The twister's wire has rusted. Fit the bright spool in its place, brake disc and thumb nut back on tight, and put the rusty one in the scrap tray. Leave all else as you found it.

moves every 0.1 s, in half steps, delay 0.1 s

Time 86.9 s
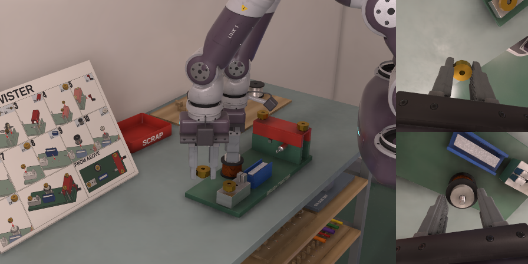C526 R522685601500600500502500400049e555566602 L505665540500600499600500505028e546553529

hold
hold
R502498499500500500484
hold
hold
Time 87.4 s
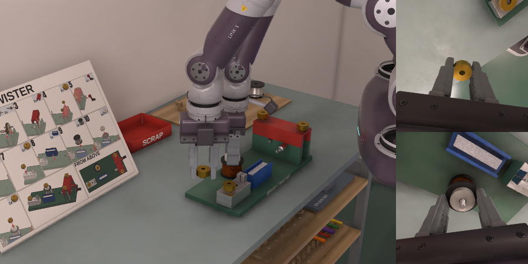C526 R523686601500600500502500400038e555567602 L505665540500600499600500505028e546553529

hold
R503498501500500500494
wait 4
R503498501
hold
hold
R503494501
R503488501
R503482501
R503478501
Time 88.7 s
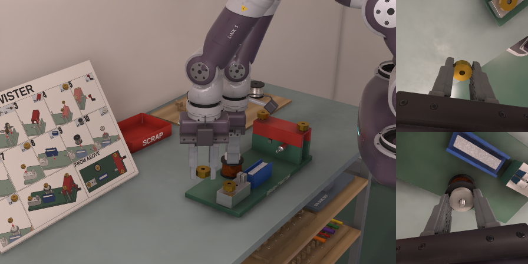C526 R523686601500600500502500400037e555566602 L504665540500600499600500505028e546553529

R503474501
R502470499
R504470500
R503470501
R492472506
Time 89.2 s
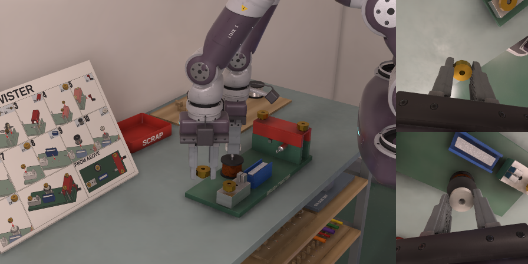C526 R523679601500600500502500400037e558561602 L505665540500600499600500505028e546553529

R479476512
R465488519
R451500524
R443512530
R442522531
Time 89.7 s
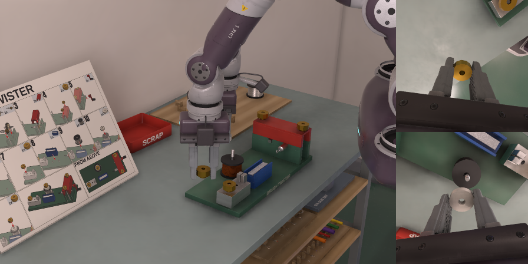C526 R516675604501600500502500400037e557562605 L505665540500600499600500505028e546553529

R444534527
R449542523
R459548520
R468550516
R478550510
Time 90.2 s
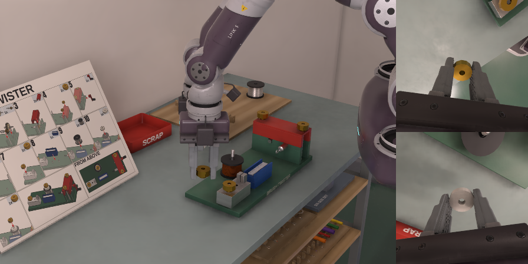C526 R501684611501600500502500400037e548576609 L505665540500600499600500505028e546553529

R488544508
R495536504
R499524503
R503512501
hold
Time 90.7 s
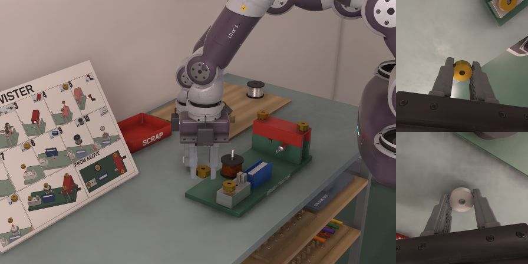C526 R497696613501600500502500400037e545587610 L505665540500600499600500505028e546553529

R502498499
hold
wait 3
R502502499
R502504499
R500504500
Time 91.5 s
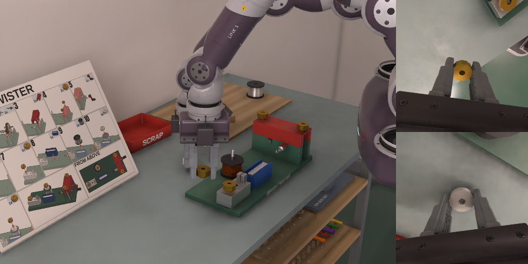C526 R497696613500600500502500400037e544588610 L505665540500600499600500505028e546553529

R500504500
R503504501
R503504501
R503502501
R502502499
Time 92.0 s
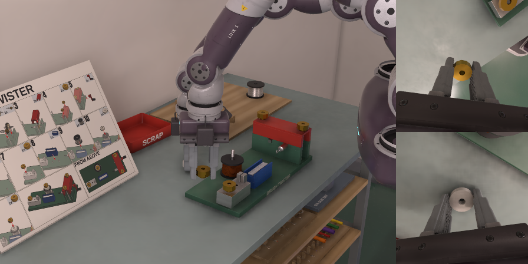C526 R497698613500600500502500400037e544589610 L505665540500600499600500505028e546553529

R504504498
R503506501
R503504501
R500502500
R500502500
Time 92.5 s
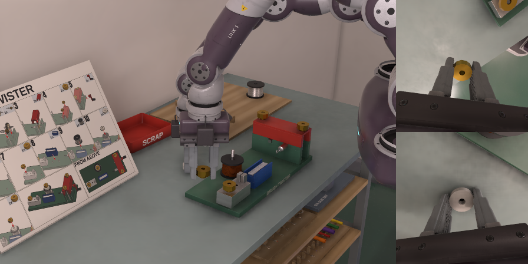C526 R497700613500600500502500400037e544590610 L505665540500600499600500505028e546553529

R502504499
R503504501
R502498499
hold
hold
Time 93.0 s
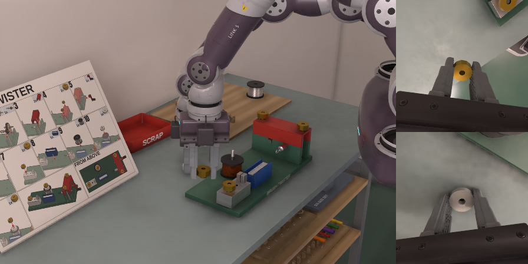C526 R497700613500600500502500400037e544591610 L505665540500600499600500505028e546553529

R503498501
hold
hold
R502498499500500500515
hold
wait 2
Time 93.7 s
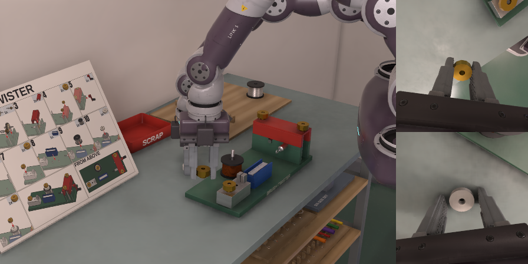C526 R497700613500600500502500400052e544591610 L505665540500600499600500505028e546553529

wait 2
R503484501499500503522
R504470500498500505500
R504454498500500509500
R505444496501500511500
R512440492500500513500
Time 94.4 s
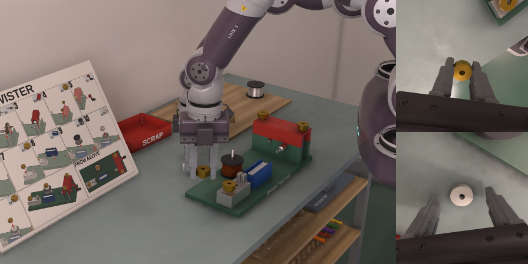C526 R498695613496600500502500400074e545585610 L505665540500600499600500505028e546553529

R519444489499500516500
R526448485500500518500
R532450482499500521500
R533458482499500521500
R537468480499500521500
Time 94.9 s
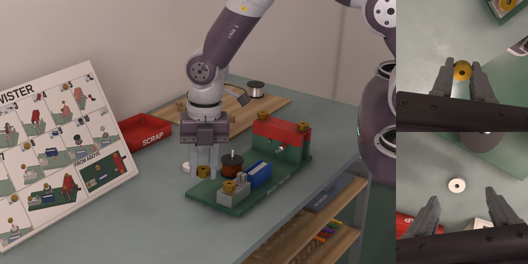C526 R503680610480598499502500400074e555567608 L505665540500600499600500505028e546553528

R544482476498500519500
R550494476500500518500
R550504476501500515500
R550512476500500513500
R540528481498500510500
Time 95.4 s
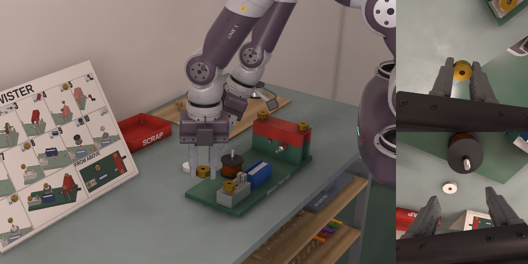C526 R514676604462593499502500400074e571562604 L505665540500600499600500505028e546553529

R528544489
R520554495501500502500
R513556496
R510544497
R508530498
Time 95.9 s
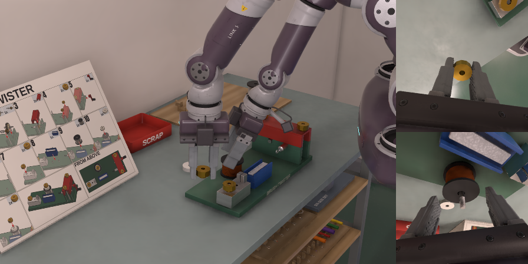C526 R520688601457590499502500400074e580576603 L504665540500600499600500505028e546553529

R506514499
R504504498
hold
hold
R502498499500500500476
hold
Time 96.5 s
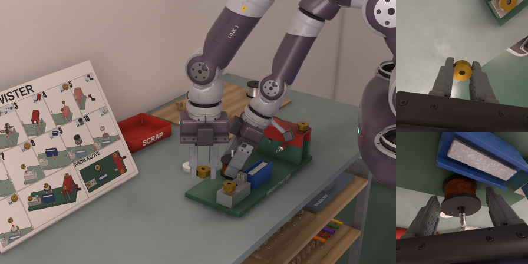C526 R521692600457591499502500400074e581580603 L505665540500600499600500505028e546553529

hold
hold
hold
R503500501500500500493
R503500501500500500504
hold
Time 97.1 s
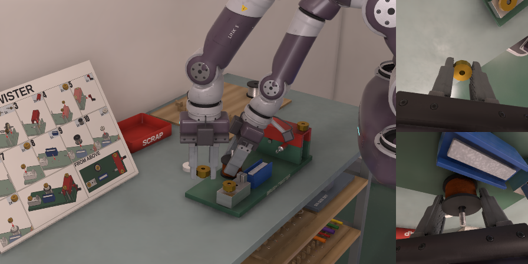C526 R521692600458591499502500400056e581580603 L505665540500600499600500505028e546553529

hold
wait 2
R503496501500500500490
R503492501
R502488499
R502484499
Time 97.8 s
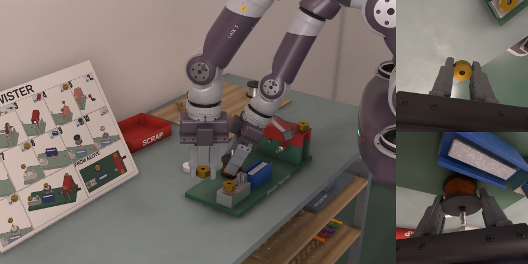C526 R521691600458591499502500400056e581580603 L504665540500600499600500505028e546553529

R503486501
R503486501
R503484501
R503484501
R503486501
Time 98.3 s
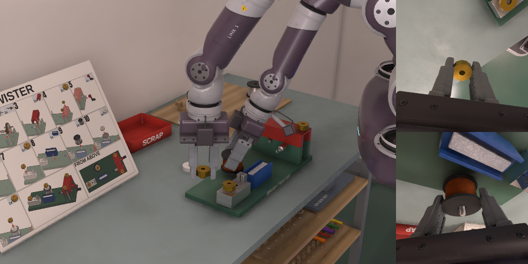C526 R521688601458591499502500400056e581576603 L505665540500600499600500505028e546553529

R503486501
R503486501
R503486501
R503486501
R503486501
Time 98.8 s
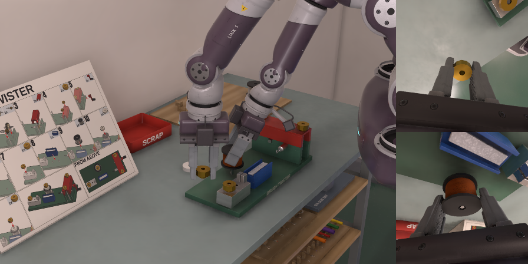C526 R521685601458591499502500400056e582573603 L505665540500600499600500505028e546553529

R502484499
R502486499
R503486501
R503486501
R502486499
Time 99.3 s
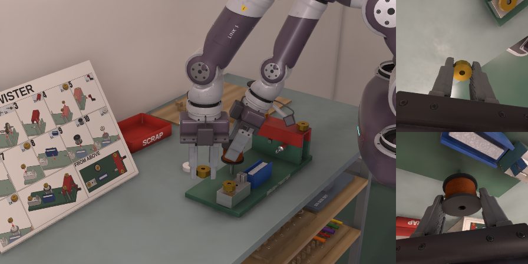C526 R521682601458591499502500400056e581570603 L505665540500600499600500505028e546553529

R502486499
R503486501
R500486500
R502484499
R502484499
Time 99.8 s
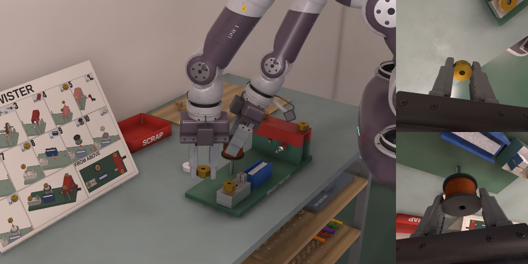C526 R521679600458591499502500400056e581567603 L505665540500600499600500505028e546553529

R504486498
R502486499
R502486499
R502484499
R502486499
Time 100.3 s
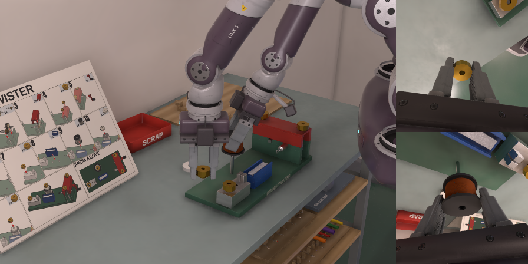C526 R521675600458591499502500400056e581564603 L505665540500600499600500505028e546553529

R502486499
R502490499
hold
hold
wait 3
Re503500501
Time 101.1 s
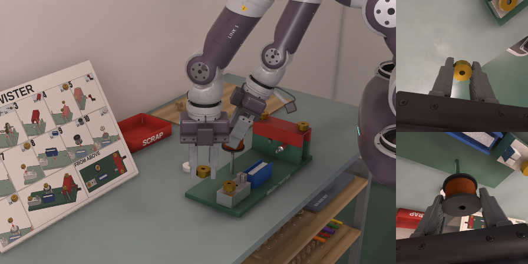C526 R521674600458591499502500400056e581562603 L505665540500600499600500505028e546553529

Re504502500
hold
Re500498500
Re499498498
Re500498500
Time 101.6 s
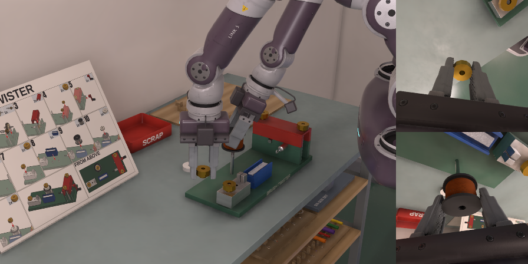C526 R521674600458591499502500400056e582562603 L505665540500600499600500505028e547553528

Re500498500
Re500498500
Re500498500
R503496501e500498500
R495488507e504498505
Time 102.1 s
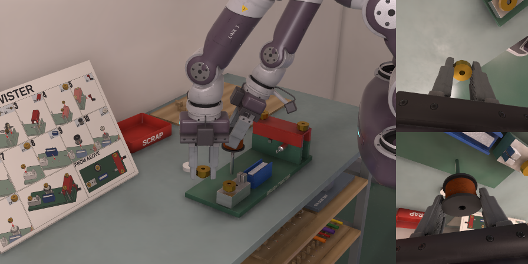C526 R521674600458591499502500400056e582562603 L505665540500600499600500505028e547553528

R486480516501502502500e496494506
R473478527502504499500e476484510 Le498498501
R462478536502506499500
R456486542500510500500
R453492545501512502500
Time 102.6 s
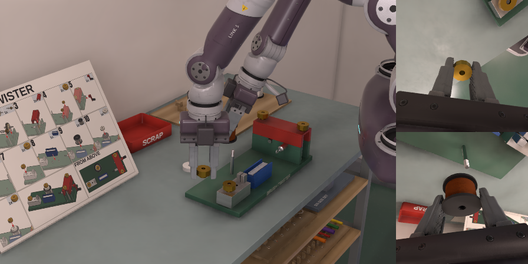C526 R515670606458591501499500400056e577559605 L505665540500600499600500505028e546553529

R451496546501512502500
R452496548501512502500
R449496547501512502500
R449496545501510502500
R458496538500510500500
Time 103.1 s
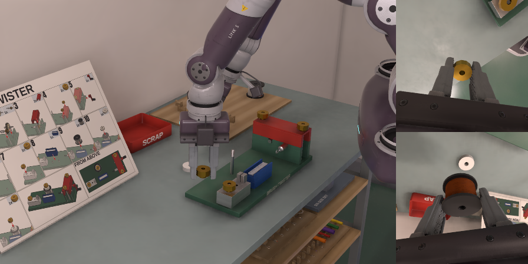C526 R501669618458591505488500401056e563558611 L505665540500600499600500505028e546553529

R469494528501508502500
R477496522501506502500
R479494521501506502500
R471496527500508500500e490522512 Le498502501
R461498534502508499500e491530513
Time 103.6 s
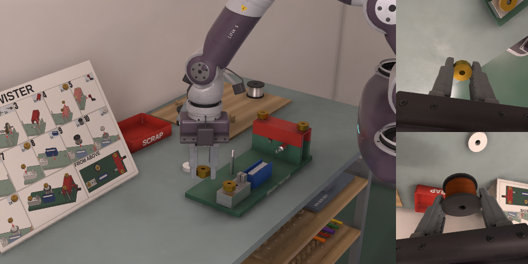C526 R493670626458590508481500402056e554559615 L505665540500600499600500505028e546552529

R470498530499508498500
hold
hold
hold
hold
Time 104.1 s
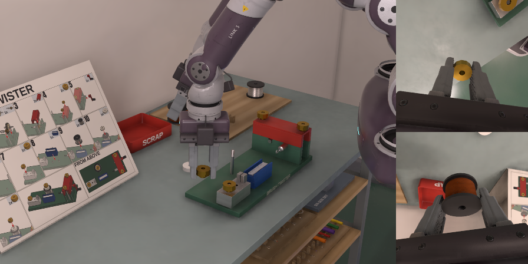C526 R487670631459591511477501403056e553563617 L505665540500600499600500505028e547553528

hold
R504502498e500508500 L502504499e492504502
R504518498e500522500 L502520499e492518502
R502534499e497538499 L502534499e495536503
R502542499e497544499 L502542499e496542502
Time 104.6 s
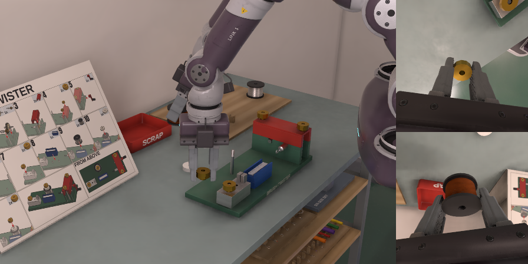C526 R487672631458590510477500403056e553565617 L505667540500600499600500505028e546555529

R502538499e499542498 L502540499e498542501
R504528498e504536498 L502530499e502538499
R504512498
R504500498 L503500501
hold
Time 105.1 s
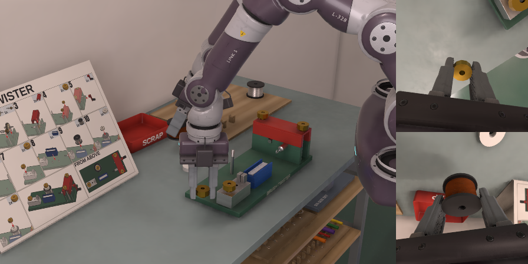C526 R487681631459590510477500403056e554574617 L505676540500600499600500505028e547564528

hold
hold
R496496506500506500500
R491496513500514500500
R485498520500522500500
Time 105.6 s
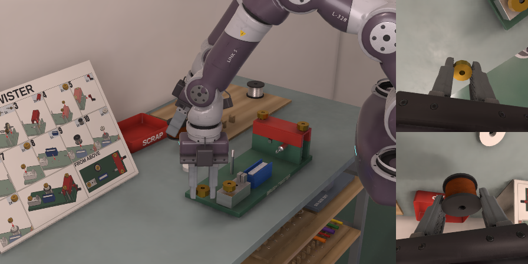C526 R487681632459590511475500403056e553574617 L505676540500600499600500505028e546564529

R482498527501530502500
R479498530501532502500
R477498531500532500500
R475496530500532500500
R473496531501532502500
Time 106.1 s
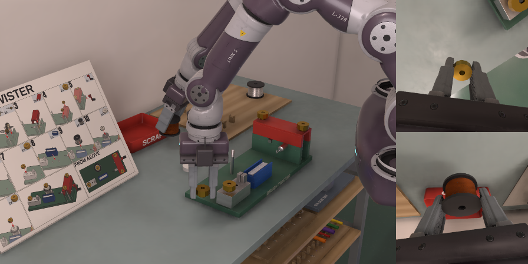C526 R481682639463591521451500413056e550579618 L505676540500600499600500505028e546564529

R467496534501526502500
R462498536500520500500
R458500541500516500500
R454502542501514502500 L502498499
R453502541501514502500
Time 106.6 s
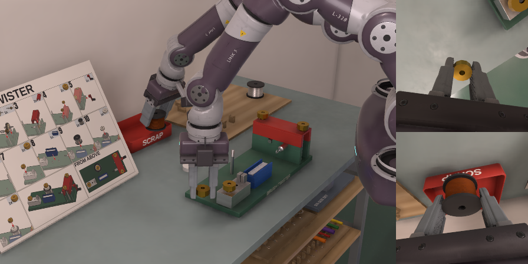C526 R471682648469591528433500426056e546591620 L505676540500600499600500505028e546564529

R456502537501514502500
R468504526
R483508515
R492502506
hold
